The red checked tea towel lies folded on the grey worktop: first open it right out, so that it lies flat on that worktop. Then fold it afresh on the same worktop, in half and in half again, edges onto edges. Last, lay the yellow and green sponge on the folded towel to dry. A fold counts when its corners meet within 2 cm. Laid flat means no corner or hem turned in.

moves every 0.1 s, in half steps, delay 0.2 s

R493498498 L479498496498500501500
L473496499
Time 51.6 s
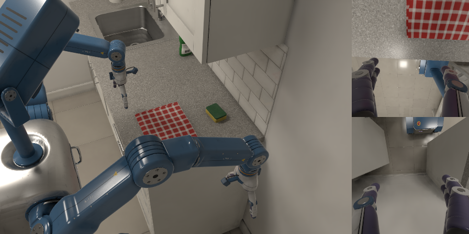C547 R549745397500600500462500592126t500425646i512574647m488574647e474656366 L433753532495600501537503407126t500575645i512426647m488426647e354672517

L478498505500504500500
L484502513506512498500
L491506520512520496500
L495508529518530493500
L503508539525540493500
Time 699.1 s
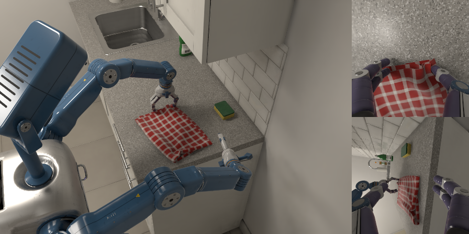C547 R544770467490542590530588463096t500443646i512556646m488556647e482707379 L478790551490599507596507527086t500553646i512451647m488450647e421697500

L494496499499498498500t500497500i500504500m500505500
Lt500497500i500505500m500505500
L494498499499500498500t500497500i500505500m500505500
Lt500496500i500505500m500505500
L493498498497498500500t500496500i500505500m500505500
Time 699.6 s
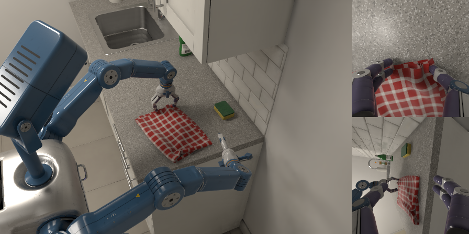C547 R544770467490542590530588463096t500443646i512556646m488556647e482707379 L479790551492600505596507527075t500548646i512457647m488456647e421698500

Lt500496500i500505500m500505500
L495498497t500497500i500505500m500505500
L492500496500500500500t500496500i500505500m500505500
L492500496497500500500t500495500i500505500m500505500
L492500496i500505500m500505500
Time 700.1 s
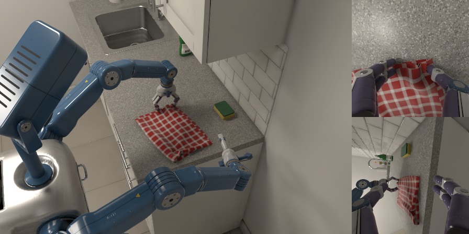C547 R544770467490542590530588463096t500443646i512556646m488556647e482707379 L480790551492600503596507527063t500543646i512464647m488463647e422700500

Lt500495500i500505500m500505500
L489502493498500501500t500495500i500505500m500505500
Lt500495500i500506500m500505500
L489502493497498500500t500495500i500506500m500505500
Lt500495500i500506500m500506500
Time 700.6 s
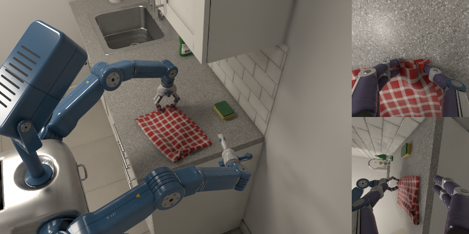C547 R544770467490542590530588463096t500443646i512556646m488556647e482707379 L481790551493600502596507527049t500537646i512471647m488470647e422701500

Lt500494500i500506500m500506500
L485502491498500501500t500494500i500506500m500506500
Lt500494500i500506500m500506500
Lt500494500i500506500m500506500
L487504493t500494500i500506500m500506500
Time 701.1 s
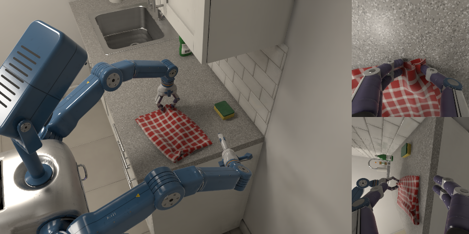C547 R544770467490542590530588463096t500443646i512556646m488556647e482707379 L481791551493600500596506527034t500529646i512479647m488478647e423702501

Lt500494500i500506500m500506500
Lt500494500i500506500m500506500
Lt500494500i500506500m500506500
Lt500494500i500506500m500506500
Lt500494499i500506499m500507499
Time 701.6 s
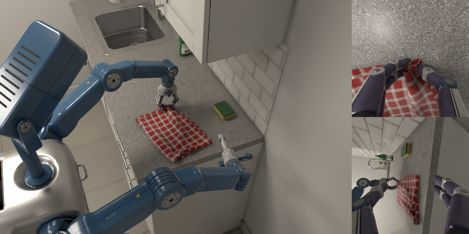C547 R544770467490542590530588463096t500443646i512556646m488556647e482707379 L482791551493600500596506527018t500521646i512487647m488485647e423702501

Lt500493499i500506499m500507499
Lt500494499i500506499m500507499
Lt500495500i500505500m500506500
Lt500495500i500505500m500506500
Lt500495500i500505500m500507499
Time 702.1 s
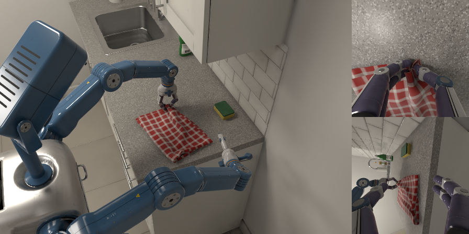C547 R544770467490542590530588463096t500443646i512556646m488556647e482707379 L482791551494600500596506527004t500514646i512495647m488492647e423702501

Lt500493500m500508499
Lt500494497i500504498m500506497
Lt500490496i500507497m500509496
Lt500488495i500510496m500511495
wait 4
L482504491t500491496i500506497m500508497
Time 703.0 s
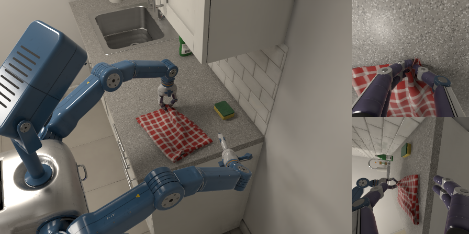C547 R544770467490542590530588463096t500443646i512556646m488556647e482707379 L482790551493600500596506527000t500513647i512497648m488493648e423702501

L480502491t500501498i500494499m500496499
L479500494502498499500t500514499i500484499m500483499
L479500494503498497500t500519499i500479499m500481499
Lt500519500i500481500m500478499
L486498496502500499500t500513500i500483500m500479499
L490498498t500508500m500484499
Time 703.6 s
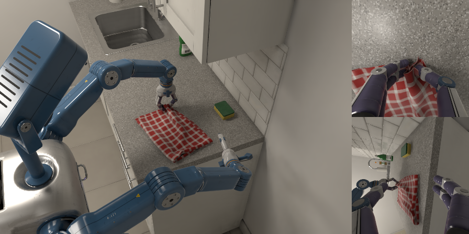C547 R544770467490542590530588463096t500443646i512556646m488556647e482707379 L480791550495600501596505527028t500526645i512482647m488480647e420699501

L492494499m500495500
L490488500499498498500m500502501
L489480499498498494500t500497499i500504499m500503500
L487472503498500491500t500489498i500509498m500507499
L485464507497504490500t500483496i500514497m500510498
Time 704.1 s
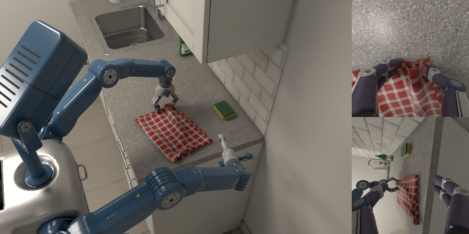C547 R544770467490542590530588463096t500443646i512556646m488556647e482707379 L480790550496600501596503527052t500536645i512469647m488466646e419697502

L483462511494504487500t500500501i500497501m500501501
L481468515492504486500t500505502m500498501
L483476517493504488500
L484484513492504491500
Li500498500
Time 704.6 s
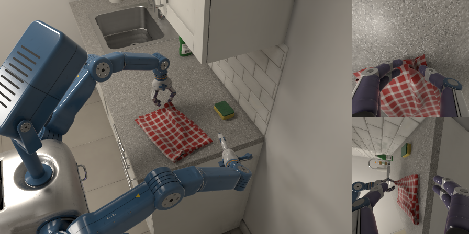C547 R544770467490542590530588463096t500443646i512556646m488556647e482707379 L478782553507600495597494524042t500530645i512472647m488470646e412694505

L489496499
L490496498
L490496498
L490496498502500499500t500506500i500494500m500494500
L496492495505504496500t500518500i500482500m500482500
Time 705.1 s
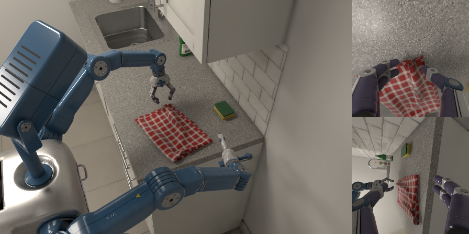C547 R544770467490542590530588463096t500443646i512556646m488556647e482707379 L478781554510599493597492522046t500532646i512469647m488469646e411694506

L502484496508508494500t500530500i500471500m500471500
L511478494511514491500t500535500i500464500m500464500
L521472494514520486500t500528499i500476500m500476500
L524472491516524485500m500488500
L525472493516524485500i500493499m500493499
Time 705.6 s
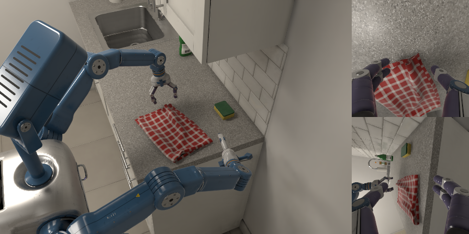C547 R544770467490542590530588463096t500443646i512556646m488556647e482707379 L481778554515599497598485513111t500564647i512437648m488437648e409690505

L524476491517524486500t500502500
L525480490517524486500
L527484489518524488500
L527488489518522488500
L527494486518524488500
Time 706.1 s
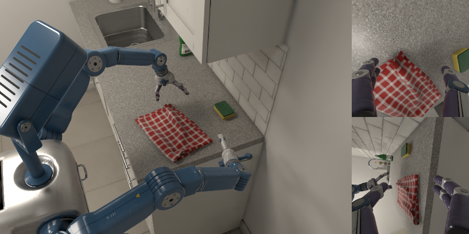C547 R544770467490542590530588463096t500443646i512556646m488556647e482707379 L490772552528596506595473488126t500575645i512426647m488426646e408685502

L527498486520524489500
L527498486520524489500
L529498485520522489500
L529498482522522490500
L529498482522524490500
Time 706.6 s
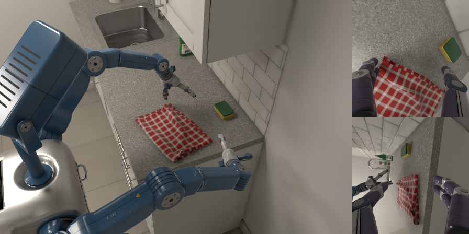C547 R544770467490542590530588463096t500443646i512556646m488556647e482707379 L499772549540591514587468463126t500575646i512426647m488426646e410683498

L529496482521524491500
L529498482522522492500
L531500478522522492500
L531500478522522492500
L525498480519518495500
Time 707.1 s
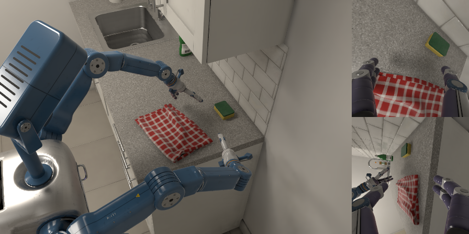C547 R544770467490542590530588463096t500443646i512556646m488556647e481707379 L509771545550584522574471440126t500575646i512426647m488426646e414682494

L516498485515512496500
L504498492
L496496498
L493496501500500500500
hold
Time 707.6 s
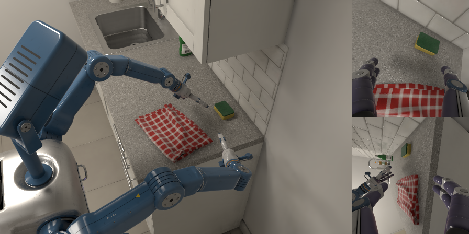C547 R544770467490542590530588463096t500443646i512556646m488556647e481707379 L515772541556579525566476428126t500575646i512426647m488426646e417682492

hold
L494498499
L504502502506502498500
L530512509518506493500
L564528510533512486500
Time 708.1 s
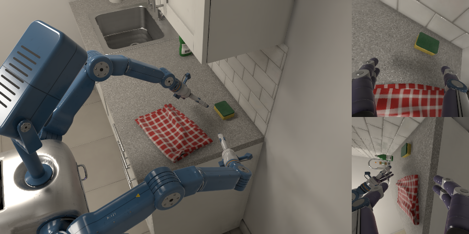C547 R544770467490542590530588463096t500443646i512556646m488556647e482707379 L516772542556579525565476428126t500575646i512426647m488426646e418682492

L591542501543518480500
L600548486548520479500
L586544477543518480500
L560530472533514484500
L531516478518508488500
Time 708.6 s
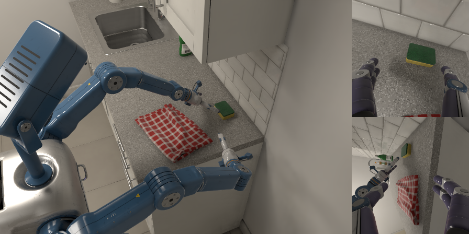C547 R544770468490542590531588463096t500443646i512556646m488556647e481707379 L536781542570561538552493415126t500575646i512426647m488426646e434699486

L507502489508504494500
hold
hold
hold
L498500501
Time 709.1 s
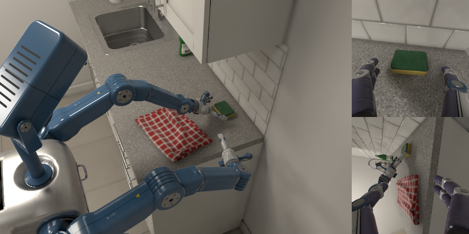C547 R544770467490542590531588463096t500443646i512556646m488556647e481707379 L543784539575552541547500412126t500575646i512426647m488426646e437704484

L503504503502500499500
L508514507
L512522506
L514526504
L515514503500500497500
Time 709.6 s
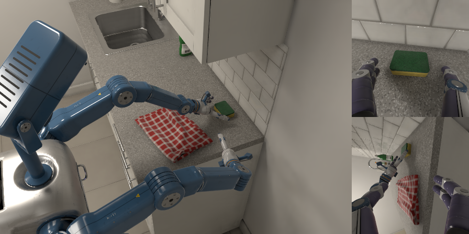C547 R544770467490542590531588463096t500443646i512556646m488556647e481707379 L545786541576551541547500412126t500575646i512426647m488426646e439709484

L497534505498498501500
L486522511501498502500
L483510508501498502500
L485502497
L477520488
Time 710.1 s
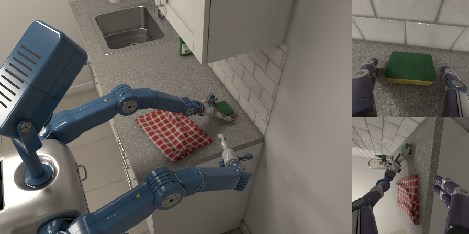C547 R544770467490542590531588463096t500443646i512556646m488556647e481707379 L551788545577548543548501412126t500575646i512426647m488426646e440718485

hold
hold
Lt500495500i500506500m500507500
Lt500488500i500512500m500513500
Lt500488500i500511500m500512500
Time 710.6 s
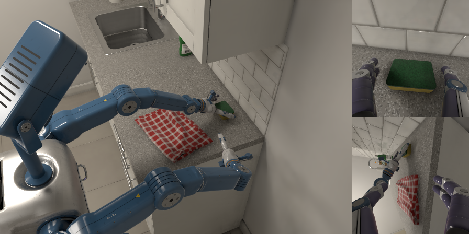C547 R544770467490542590530588463096t500443646i512556646m488556647e482707379 L552786545577547543548501412126t500574646i512427647m488427647e440718484

Lt500490500i500511500m500511500
Lt500493500i500511500m500512500
Lt500494500i500511500m500512500
Lt500494500i500511500m500512500
Lt500494500i500509500m500505500
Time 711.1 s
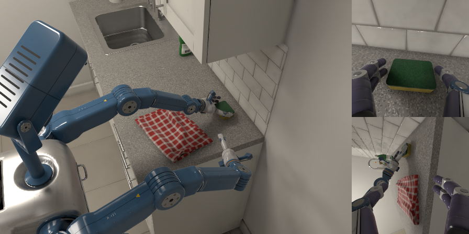C547 R544770467490542590530588463096t500443646i512556646m488556647e482707379 L552786545577547543548501412095t500559646i512445647m488447647e440718484

Lt500493500i500504500m500505500
Lt500492500i500503500m500503500
Lt500501500
Lt500497500i500506500m500507500
Lt500492500i500509499m500511500
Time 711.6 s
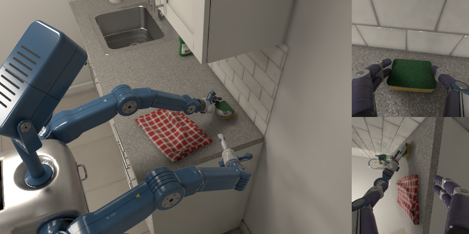C547 R544770467490542590530588463096t500443646i512556646m488556647e482707379 L552786545577547543548501412082t500552646i512453647m488452647e440718484

Lt500489500i500510499m500511500
Lt500489499i500509499m500511499
hold
Lt500496499i500502500
Lt500497500i500502500m500507500
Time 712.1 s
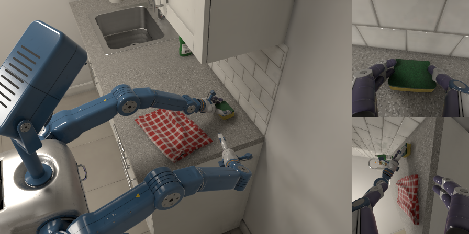C547 R544770467490542590530588463096t500443646i512556646m488556647e482707379 L552786545577547543548501412065t500545645i512465646m488460646e440718484

hold
Lt500498500i500501500
Lt500499500m500505500
Li500499501
hold
L473530489t500499500m500504500
Lt500504501i500492501m500497501
Lt500515501i500478501m500483501
Lt500519501i500474500m500475500
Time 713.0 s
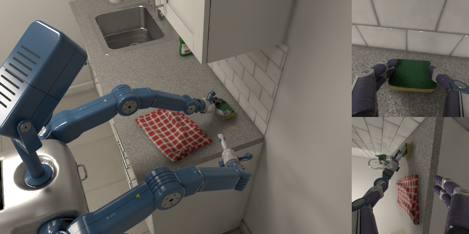C547 R544770467490542590530588463096t500443646i512556646m488556647e482707379 L551786545577547543548501413068t500547646i512464647m488459647e440718484

Lt500518499i500476499m500477499
Li500484498
Lm500494499
Lm500499499
Li500499500
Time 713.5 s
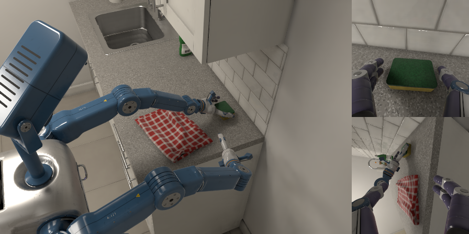C547 R544770467490542590530588463096t500443646i512556646m488556647e482707379 L551787545577547543548501413118t500568645i512434647m488433647e440718484

Lt500499500
L474524490t500499500
hold
L473526489
L469540484496500508500
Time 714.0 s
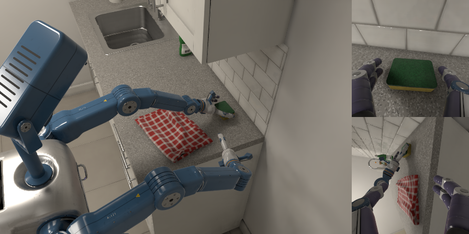C547 R544770467490542590530588463096t500443646i512556646m488556647e481707379 L552787545577547543548501413118t500568645i512433647m488433646e440718484

L467556478495502509500
L468554477
L474534480495502504500
L473532483m500501501
L474532487
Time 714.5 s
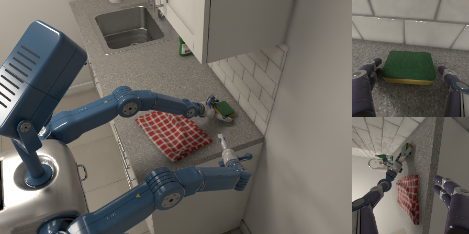C547 R544770467490542590530588463096t500443646i512556646m488556647e482707379 L551791542577548542547501412119t500568645i512433647m488431646e441719484

hold
Lm500502501
hold
L480532485493498503500
hold
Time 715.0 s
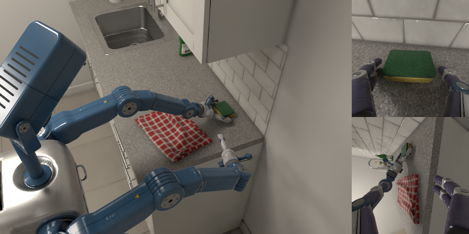C547 R543770467490542590531588463096t500443646i512556646m488556647e482707379 L550791543577548542547502412118t500568645i512433647m488434647e441719484

hold
L486522483m500498500
L490512485491500502500m500497499
L492506486
L489506486m500497499
